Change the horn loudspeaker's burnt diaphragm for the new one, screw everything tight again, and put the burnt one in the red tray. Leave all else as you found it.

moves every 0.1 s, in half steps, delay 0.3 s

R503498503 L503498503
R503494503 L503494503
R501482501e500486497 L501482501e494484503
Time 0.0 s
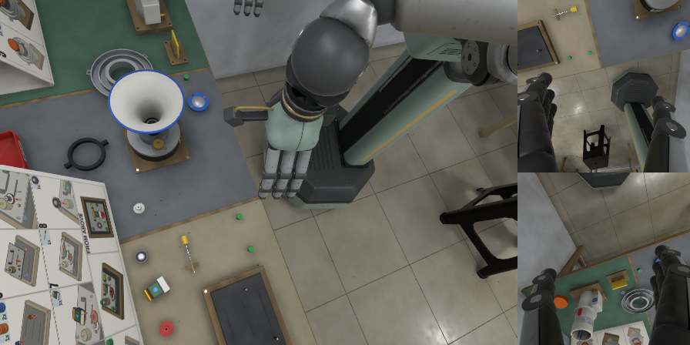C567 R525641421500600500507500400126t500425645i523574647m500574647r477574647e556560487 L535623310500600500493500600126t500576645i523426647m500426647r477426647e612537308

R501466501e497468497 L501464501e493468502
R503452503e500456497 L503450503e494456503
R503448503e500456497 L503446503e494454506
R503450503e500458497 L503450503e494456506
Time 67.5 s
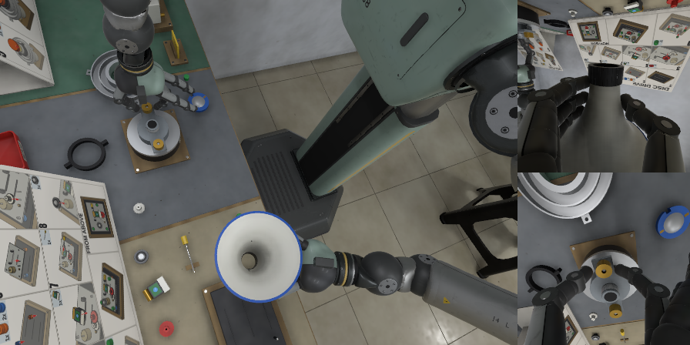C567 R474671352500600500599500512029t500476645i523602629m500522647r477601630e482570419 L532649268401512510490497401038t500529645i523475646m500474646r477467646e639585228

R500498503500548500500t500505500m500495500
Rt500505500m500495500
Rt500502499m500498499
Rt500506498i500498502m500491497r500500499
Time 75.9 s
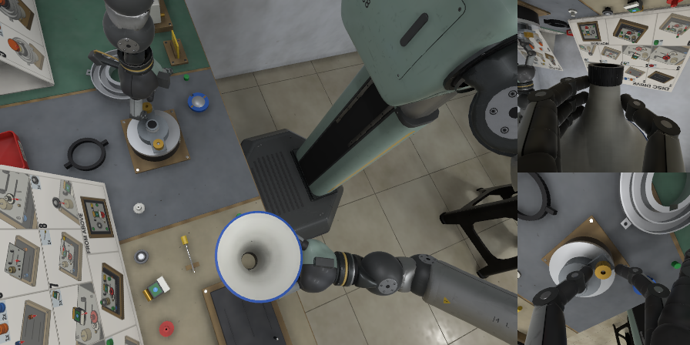C567 R474671353500600500530500595029t500476645i523600631m500522647r477600632e483564418 L532649268401512510490497401038t500529645i523475646m500474646r477467646e639585228

R500500503501602501500e500500494
R502500504500600500500
R501496501500602500500e500502497
R502500504500602500500t500504500m500497500e500496497
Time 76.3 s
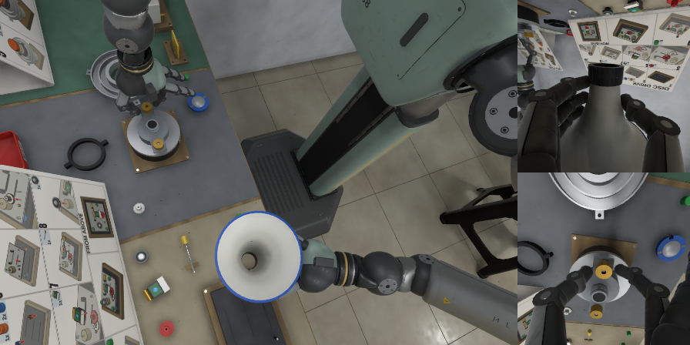C567 R474671353500600500588500548029t500476645i523602629m500522647r477602629e482570420 L532649268401512510490497401038t500529645i523475646m500474646r477467646e639585228

R500498503500602500500t500506500m500494500
R501500501500586500500
R501500501500548500500t500506500m500494500
Rt500506500m500494500
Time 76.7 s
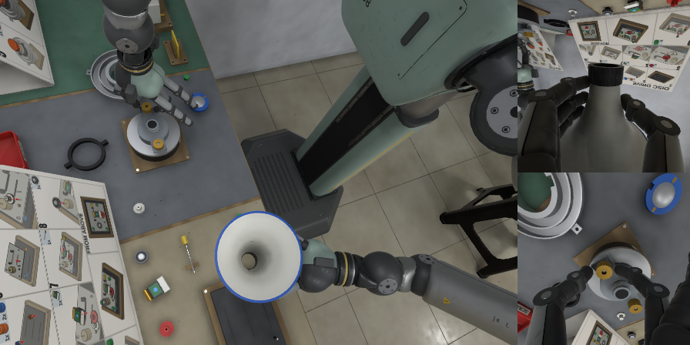C567 R474671353500600500597500475026t500477645i523602629m500521647r477602629e482569419 L531649268401512510490497401038t500529645i523475646m500474646r477467646e639585228

R502498504t500502499m500497499
R502498504500500500500t500506497i500499501m500491496r500499501e500492500
Rt500510496i500497503m500484493r500495504
Rt500512495i500494505m500481492r500492507
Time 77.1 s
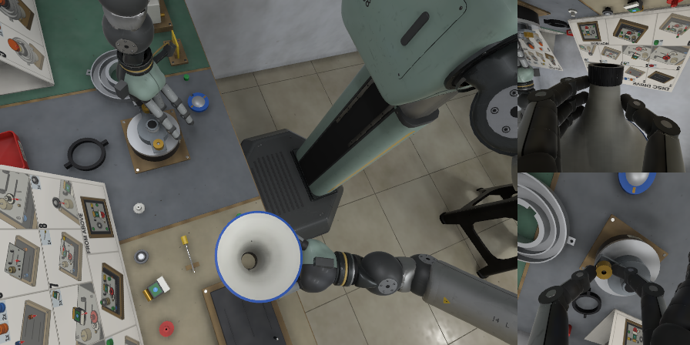C567 R474671353500600500584500446017t500482646i523602629m500517648r477602629e482571420 L532649268401512510490497401038t500529645i523475646m500474646r477467646e639585228

R501496501500484500500i500494505
R501496501500444500500i500494505m500481492r500494505
R501496501499412501500i500494505r500494505
R500498503499400501500i500493505
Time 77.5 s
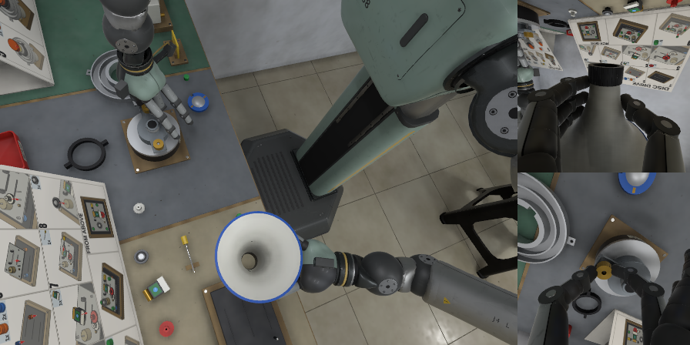C567 R474671353501600500585500447015t500483645i523598632m500516647r477597634e482571420 L532649268401512510490497401038t500529645i523475646m500474646r477467646e639585228

R500496503500396500500i500493504r500496502e503474489
R500496503500398500500i500493504r500497502
R500498503500396500500i500493504r500496502
R500498503500398500500i500493504r500495503
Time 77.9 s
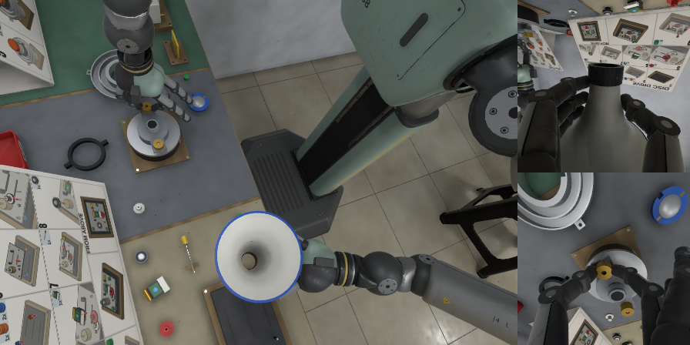C567 R474671353500600500600500508015t500483645i523591638m500516647r477590639e482568419 L532649268401512510490497401038t500529645i523475646m500474646r477467646e639585228

R502498504500396500500i500493504e505472486
R502498504499398501500r500496502
R502498504500398500500
R502498504500398500500
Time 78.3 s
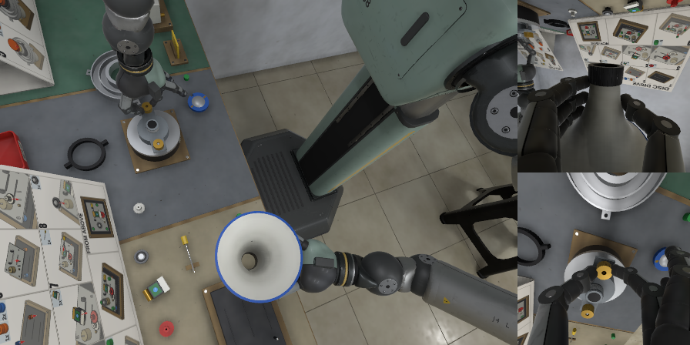C567 R474671352500600501566499575015t500483645i523583643m500516647r477585642e483563417 L532649268401512510490497401038t500529645i523475646m500474646r477467646e639585228

R500498503500396500500i500499500r500497501
R500498503500396500500e503490494
R500496503500398500500
R500498503499398499500i500499500r500498501e500500500
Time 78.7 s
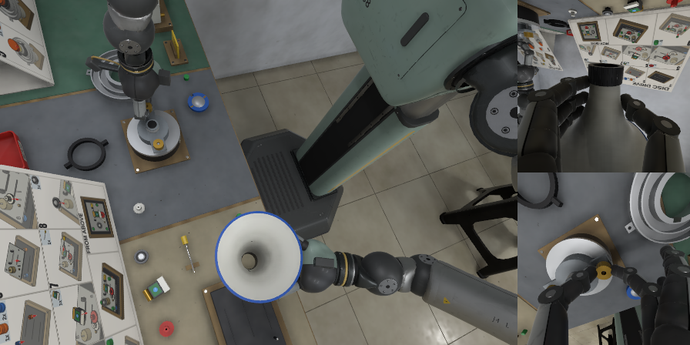C567 R474671353500600500495500600015t500483645i523579645m500515646r477582644e484557414 L532649268401512510490497401038t500529645i523475646m500474646r477467646e639585228

R500498503499398499500
R502496504500398500500
R503496503499414501500t500507497m500489496
R503496503500452500500t500501500m500498500r500501500
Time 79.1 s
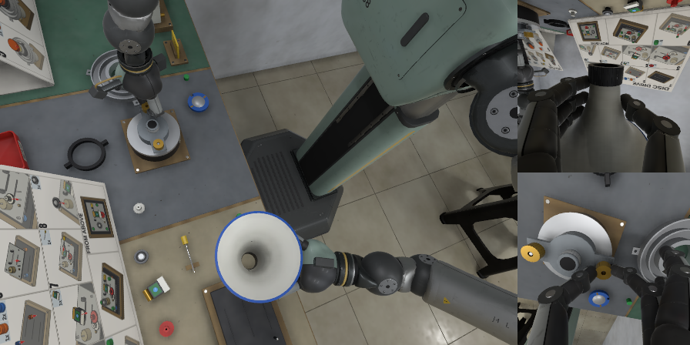C567 R474671353500600500427500568015t500483645i523578645m500515646r477579645e485555413 L532649268401512510490497401038t500529645i523475646m500474646r477467646e639585228

R502498504500486500500t500499500m500501500
hold
R502498504500518500500m500501499
R501498501500556500500t500499500
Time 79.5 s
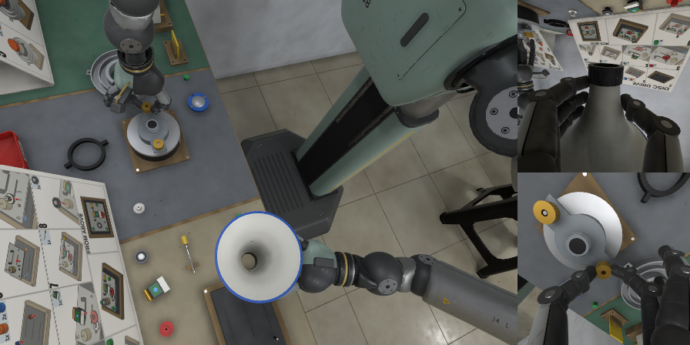C567 R474671353500600500403500525017t500482645i523577645m500516647r477579645e486552411 L531649268401512510490497401038t500529645i523475646m500474646r477467646e639585228

R501498501500588500500t500496500m500504500
R501498501500600500500t500494499i500511495m500505500r500510494
R501498501499604501500t500496499i500517491m500505500r500516490
R501498501499602501500t500498500i500514492m500503500r500517489
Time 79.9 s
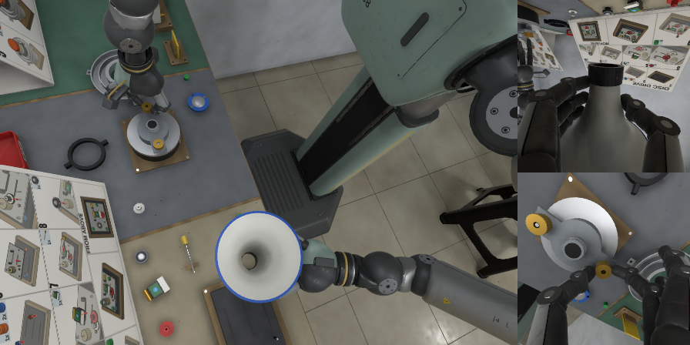C567 R474670353500600500414500551020t500480645i523577645m500518646r477579645e485553412 L532649268401512510490497401038t500529645i523475646m500474646r477467646e639585228

R502500504500602500500i500513491m500501500r500513491
R500500503500604500500i500511492r500509493
R501498501500602500500
R501498501500602500500i500504496e497520503
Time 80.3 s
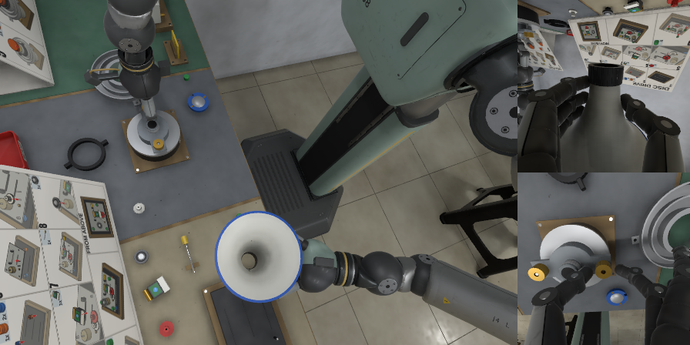C567 R474670353500600500473500596029t500476645i523592637m500523647r477595635e484559416 L532649268401512510490497401038t500529645i523475646m500474646r477467646e639585228

R503498503500600500500r500502498
R502498504500600500500i500503497
R500498503500602500500i500502498
R501500501500602500500r500503497
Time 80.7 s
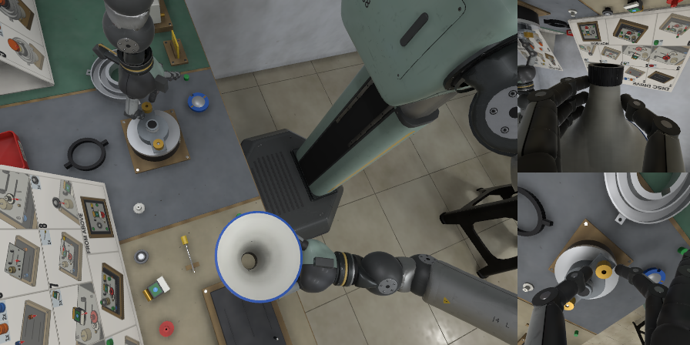C567 R474670353500600500548500588029t500476645i523600632m500523647r477601631e483565418 L532649268401512510490497401038t500529645i523475646m500474646r477467646e639585228

R501500501500602500500e500498497
R503500503500602500500
R501496501500602500500t500503500i500505496m500497500r500502498e500502497
R502498504500602500500t500505500m500495500e500498500
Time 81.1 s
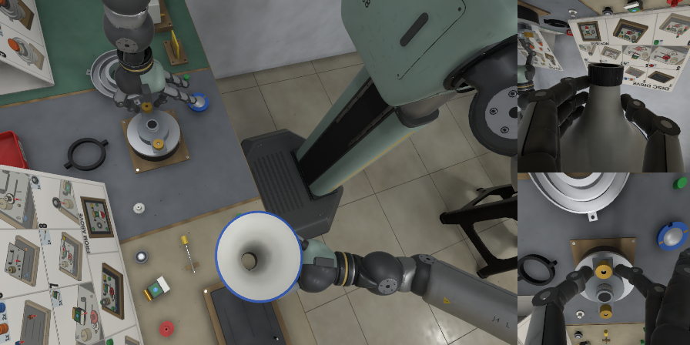C567 R474670353500600500595500531029t500476645i523598633m500523647r477601631e482570420 L531649268401512510490497401038t500529645i523475646m500474646r477467646e639585228

R500498503500586500500t500505500m500495500
R501500501500546500500t500505500m500495500
R501500501500516500500t500505500m500495500
Rt500503500m500499500
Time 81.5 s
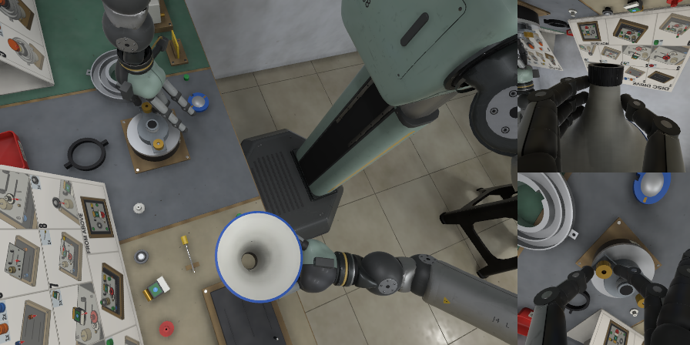C567 R474670353500600500591500458023t500478645i523600631m500520647r477600632e482569420 L532649268401512510490497401038t500529645i523475646m500474646r477467646e639585228

Rt500504498i500501499m500494497r500502498
R502498504500482500500t500508497i500498502m500487495r500499501
R502498504500444500500t500512495i500494505m500482492r500496503e501484493
R501498501500412500500i500492506m500483493r500494505
